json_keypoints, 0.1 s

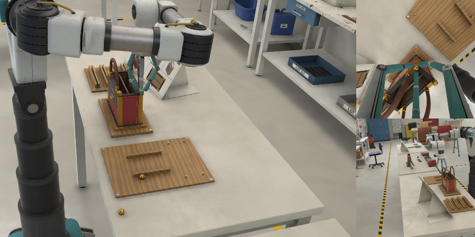R 398 30 161, 0 0 -100, -100 -8 0, 21, tips 0 -16 199, 16 8 199, -14 10 198. Base. Camera -138 -1256 909, 41 75 -53, 90 -43 8
{"arm": {"points": [398.2, 29.5, 280.9, 418.5, 31.8, 160.9, 377.6, 28.5, 160.9], "thumb": [0.0, -16.2, 198.6], "index": [16.1, 7.5, 199.1], "middle": [-13.8, 9.7, 198.5]}, "base": [0.0, 0.0, 0.000]}

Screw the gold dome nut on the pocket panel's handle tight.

{"arm": {"points": [398.3, 29.5, 281.0, 415.9, 43.8, 161.1, 381.8, 15.9, 160.9], "thumb": [0.0, -17.3, 198.6], "index": [17.2, 8.0, 199.1], "middle": [-15.7, 10.2, 198.5]}, "base": [0.0, -0.1, 0.000]}
